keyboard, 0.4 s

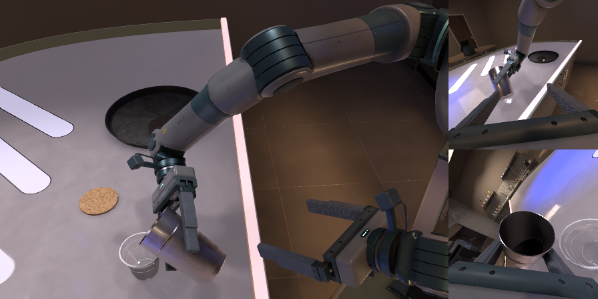R -99 667 513, 17 32 -93, -50 85 20, 85. L 102 575 499, -65 42 63, 69 0 72, 128. Camera 790, -2 62 78, 100 3 0

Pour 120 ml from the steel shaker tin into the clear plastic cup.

R> a2 r5 k2 l6 x10
